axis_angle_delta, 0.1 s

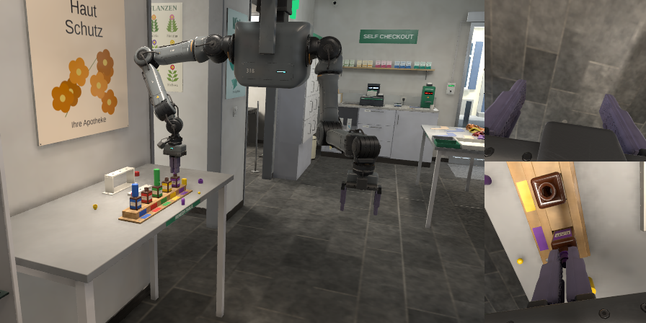R 166 -393 992, 0 0 -100, -11 -99 0, 10. L 465 420 1026, 0 0 -100, 0 -100 0, 94. Base. Camera 1745 386 1473, -93 -27 -24, -29 96 3

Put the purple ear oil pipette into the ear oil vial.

right position: 0.0 0.0 -0.1; gripper: 2.5
left position: 0.0 0.0 0.0
base: 0.0 0.0 0.0
